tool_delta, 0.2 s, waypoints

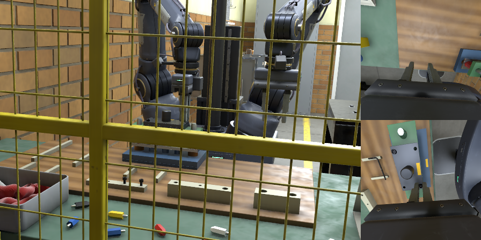R 20 240 1236, 0 100 0, 30 0 95, 9. L 246 211 1126, 0 100 0, -97 0 26, 37. Base. Camera 376, 1 20 98, 100 -4 0

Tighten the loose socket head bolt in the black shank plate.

R499500501500500515515 L500500500 B500500500
